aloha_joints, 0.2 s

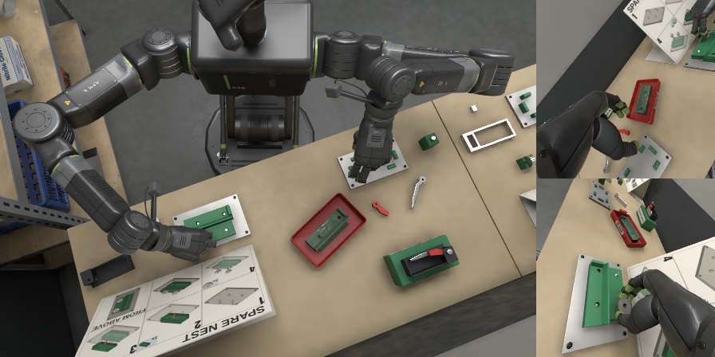R joints 115 47 -102 95 124 -59 -42, 509 -137 54, -1 0 -100, 14 99 -1, 21, tips 15 27 124, 24 62 125, 6 65 125, -10 43 56, -22 42 51. L joints 139 74 -80 139 101 -95 62, 331 247 192, 0 0 -100, -100 7 0, 52, tips 15 -13 124, 23 -80 125, 6 -81 125, -10 -41 66, -21 -39 59. Torso joints 177. Base. Camera 574 44 1009, -23 0 -97, -1 100 0
[2.423, 1.298, -1.389, 2.432, 1.762, -1.663, 1.090, 0.54, 0.015, -0.013, 0.124, 0.023, -0.080, 0.125, 0.006, -0.081, 0.125, -0.010, -0.041, 0.066, -0.021, -0.039, 0.059, 2.009, 0.823, -1.784, 1.666, 2.164, -1.032, -0.727, 0.22, 0.015, 0.027, 0.124, 0.024, 0.062, 0.125, 0.006, 0.065, 0.125, -0.010, 0.043, 0.056, -0.022, 0.042, 0.051, 0.177, 0.000, 0.000, 0.000]

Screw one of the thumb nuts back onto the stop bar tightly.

[2.423, 1.297, -1.389, 2.434, 1.763, -1.663, 1.091, 0.54, 0.015, -0.013, 0.124, 0.023, -0.080, 0.125, 0.006, -0.081, 0.126, -0.010, -0.041, 0.067, -0.021, -0.039, 0.059, 2.136, 0.871, -1.925, 1.831, 1.936, -0.831, -0.224, 0.06, 0.016, 0.039, 0.121, 0.022, 0.054, 0.123, 0.005, 0.056, 0.122, -0.010, 0.043, 0.056, -0.021, 0.042, 0.051, 0.178, 0.000, 0.000, 0.000]
